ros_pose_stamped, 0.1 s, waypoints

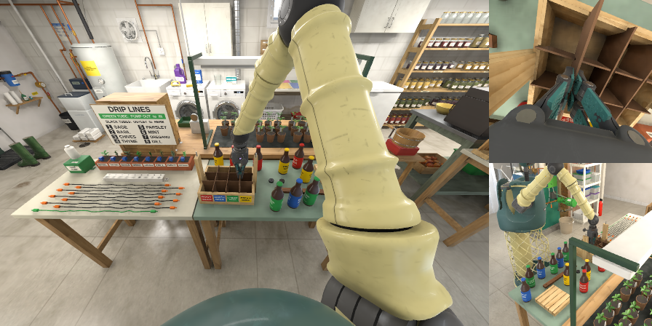R 726 -306 923, -3 3 -100, 47 88 1, 2. Base. Camera 127 -39 1515, 70 -34 -62, -44 -90 0
pose: {position: {x: 0.7261, y: -0.3057, z: 0.9225}, orientation: {x: -0.240, y: -0.971, z: -0.009, w: 0.016}}
gripper: {position: 0.0023}
base: {forward: 0.0000, left: 0.0000, turn_left: 0.000}

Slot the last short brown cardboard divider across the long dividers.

pose: {position: {x: 0.7243, y: -0.3043, z: 0.9072}, orientation: {x: -0.240, y: -0.970, z: -0.010, w: 0.030}}
gripper: {position: 0.0000}
base: {forward: -0.0001, left: 0.0000, turn_left: -0.001}
